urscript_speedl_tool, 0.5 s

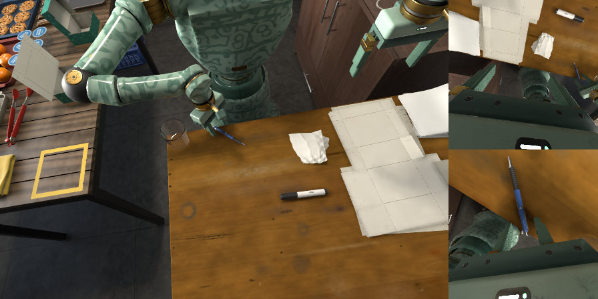R -100 699 412, 17 98 -12, -59 1 -80, 44. L 295 414 374, 0 100 0, -99 0 -14, 110. Camera 713, -10 90 42, 99 11 0

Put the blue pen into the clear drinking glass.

speedl(in_tool([-0.001, -0.001, -0.002, 0.00, 0.00, 0.00]), a=5) # right
rq_move(255) # right
speedl(in_tool([0.000, 0.000, 0.000, 0.00, 0.00, 0.00]), a=5) # left
rq_move(0) # left
